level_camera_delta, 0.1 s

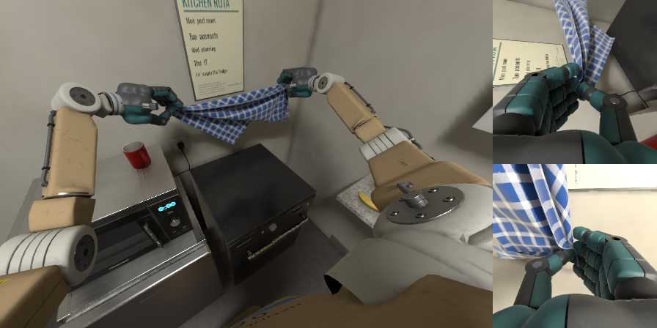R 209 256 900, -38 22 90, -9 -97 21, 0, tips 0 -13 181, 43 7 184, 14 7 184, -14 7 184, -43 7 184. L -287 253 610, 41 36 84, -5 93 -37, 0, tips 0 18 181, 43 -3 182, 14 -3 182, -14 -3 183, -43 -2 182. Head -32 41. Camera 794, 0 67 74, 100 0 0

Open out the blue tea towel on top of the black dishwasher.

R499500501t500523489i500490495m500490495r500490495l500490495 L499500501500500500501t500475488i500507497m500507497r500507497l500507497 E501500
